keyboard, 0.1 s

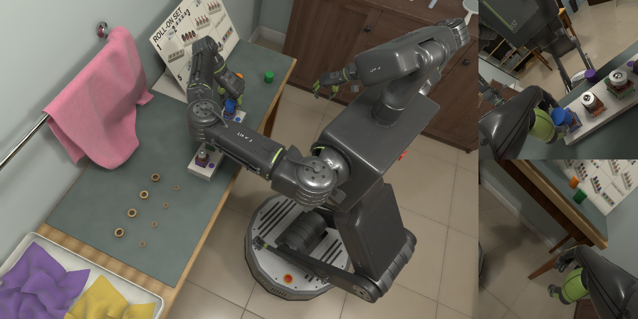R 435 1120 963, 0 100 0, -97 0 25, 33, tips 15 23 124, 23 71 125, 6 71 125, -10 41 66, -21 39 60. L 27 945 755, 0 100 0, -89 0 45, 18, tips 15 -24 124, 16 -69 125, 6 -45 63, -10 -43 56, -22 -41 51. Base. Camera 1836, 5 87 49, 100 -6 0

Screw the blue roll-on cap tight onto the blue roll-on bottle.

L> e4 x15
